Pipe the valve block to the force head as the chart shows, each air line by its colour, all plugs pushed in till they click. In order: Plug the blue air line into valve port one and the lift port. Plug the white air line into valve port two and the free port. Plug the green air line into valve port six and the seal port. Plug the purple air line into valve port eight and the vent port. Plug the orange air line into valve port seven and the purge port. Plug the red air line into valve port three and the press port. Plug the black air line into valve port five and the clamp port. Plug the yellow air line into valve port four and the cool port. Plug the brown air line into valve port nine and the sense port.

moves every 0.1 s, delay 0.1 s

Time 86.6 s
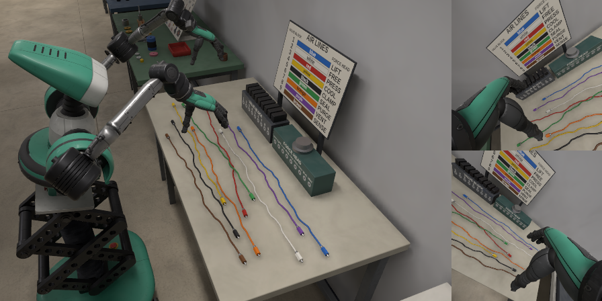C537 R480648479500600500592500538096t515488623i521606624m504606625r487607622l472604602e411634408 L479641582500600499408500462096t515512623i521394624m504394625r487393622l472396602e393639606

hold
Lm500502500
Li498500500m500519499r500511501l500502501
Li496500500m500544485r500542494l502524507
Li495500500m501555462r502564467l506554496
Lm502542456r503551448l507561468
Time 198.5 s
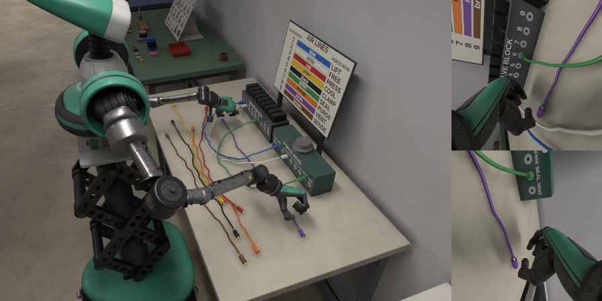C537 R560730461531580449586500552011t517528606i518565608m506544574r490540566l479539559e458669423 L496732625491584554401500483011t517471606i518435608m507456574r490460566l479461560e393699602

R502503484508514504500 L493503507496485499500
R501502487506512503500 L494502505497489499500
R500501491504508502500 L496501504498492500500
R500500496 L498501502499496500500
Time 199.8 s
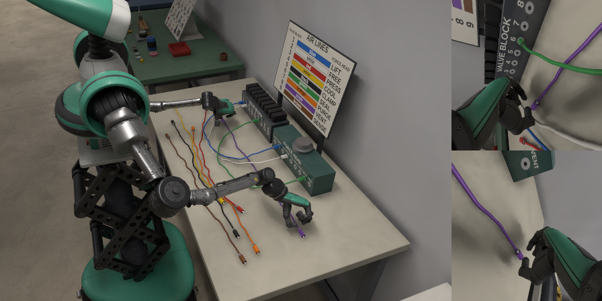C537 R561734456519579442595500532008t517530606i518564607m506543574r490540565l479539560e460674430 L494736626479579557406500465008t517469606i518437607m506456574r490460566l479461559e397700597

R502513504492503497500 L502514495507500503500
R500514502 L501514497504501501500
R500513501 L500512499
R499508500 L499508500
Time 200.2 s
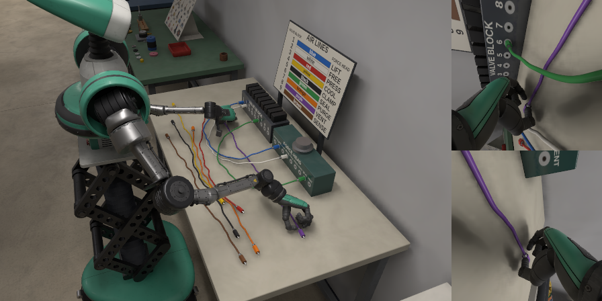C537 R562740457520574436596500529009t517530606i518564608m506544574r490540566l479539560e461678435 L494742625477574563406500466009t517470606i518436608m506456574r490460566l478461560e398700595

L499503500500500500500
hold
R500502500
Lt501501501
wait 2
R500501500t500505500i500496500 L500501500t500496501i500505501
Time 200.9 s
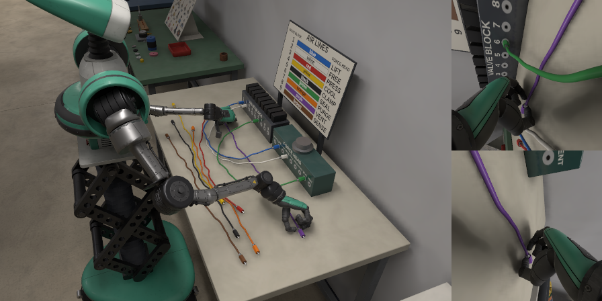C537 R562740457520574436596499529009t517530606i518564607m506544574r490540566l479539560e461679435 L494742625478574563406501466009t517470606i518436607m506456574r490460566l478461560e398700595

R501500500 L500500500
Ri500495500
Ri500496500 Lt501497500i501506500
Ri500496500
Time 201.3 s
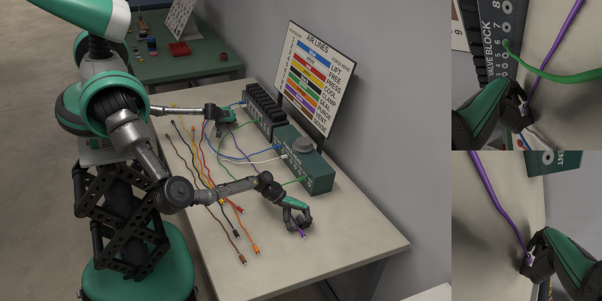C537 R562740457520574436596500529002t517535606i518560607m506543574r490540566l479539560e461678435 L495742625478574563406501466002t517466607i518441608m506456574r490460566l478461560e398700595

Rt500501500i500495500 Li501506500
Rt500502500 L499501500t500501500i500501500
R500501499499499500500t500503500i500498500 Lt500499498i500503498m500500499r500500499l501500499
R500501499t501501499i501498499l500500499 Lt500496497i501505496m500500497r500500497l501500497
